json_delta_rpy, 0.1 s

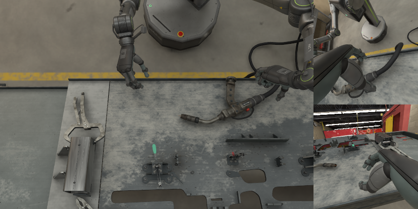R 717 355 961, 4 77 -64, 89 26 37, 49, tips 18 22 148, 28 89 149, 7 89 149, -12 48 79, -26 46 71. L 367 765 1000, 25 25 -93, 25 92 31, 98, tips 18 2 148, 28 -113 149, 7 -114 150, -12 -48 79, -25 -47 71. Camera 853 578 2027, -10 -9 -99, -71 71 0

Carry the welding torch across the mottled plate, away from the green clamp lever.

{"done": true}
